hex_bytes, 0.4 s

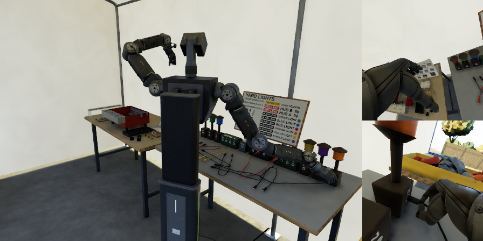R 836 713 1204, 45 88 18, 59 -14 -79, 0, tips 13 28 90, 16 42 91, 5 38 53, -8 35 47, -18 35 43. L -66 105 1854, 0 100 0, -38 0 -93, 81, tips 13 10 103, 18 -89 104, 3 -90 105, -11 -90 102, -24 -88 86. Base. Camera 1570, 0 28 96, 100 0 0

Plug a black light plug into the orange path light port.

7F47FC7EF8007F97FFFFF8008008008008008008008008008008008008008008008067F8801800800800000800800800800800800800800800800800800800800800800800800
